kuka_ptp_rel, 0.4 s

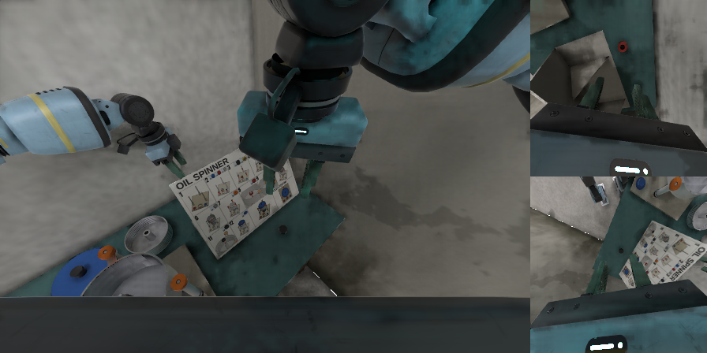R joints 129 19 -76 115 118 -99 109, 304 -32 440, 0 1 -100, 15 99 1, 38. L joints 116 46 -108 85 105 -70 -43, 556 274 228, 5 -20 -98, 98 21 0, 51. Torso joints 475. Base. Camera 145 0 635, 67 0 -74, 0 -100 0

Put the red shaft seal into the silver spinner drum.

L: PTP_REL {A1 -9.32, A2 -3.14, A3 -3.08, A4 -5.32, A5 -2.62, A6 9.92, A7 -2.77}
